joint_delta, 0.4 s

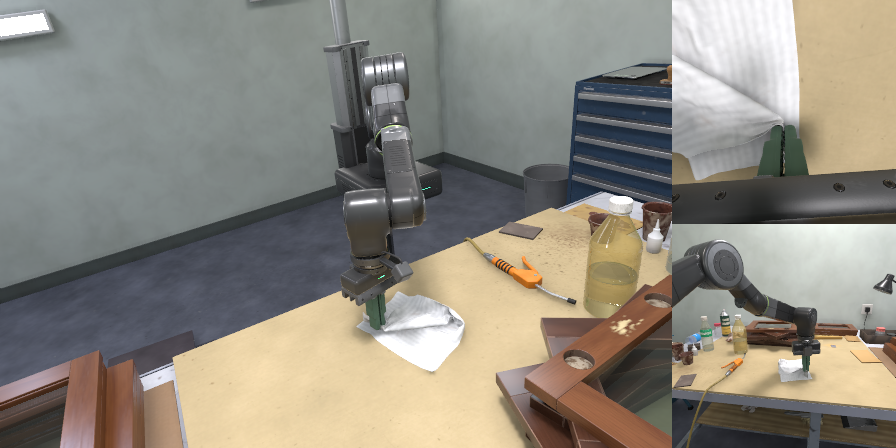R joints 28 73 35 -1 70 -41, 672 -404 827, 0 -3 -100, 24 -97 3, 2. Torso joints 460. Camera 1288 -685 1356, -85 32 -42, 41 90 -15

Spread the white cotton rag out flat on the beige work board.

R505512476514524490526
